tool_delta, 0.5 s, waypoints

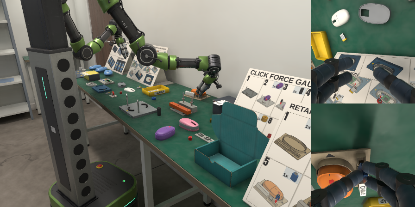R 243 462 1385, -40 85 33, -70 -6 -72, 0, tips 0 -9 145, 12 7 147, -12 8 146. L -241 301 1850, 30 87 -38, -24 46 86, 28, tips 0 23 145, 12 -22 146, -12 -22 146. Base. Camera 505, -2 35 94, 100 5 0

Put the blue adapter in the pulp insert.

R501500499495501494500t500505498i500498499m500494497 L500500500500500500501t500500500i500500500m500500500
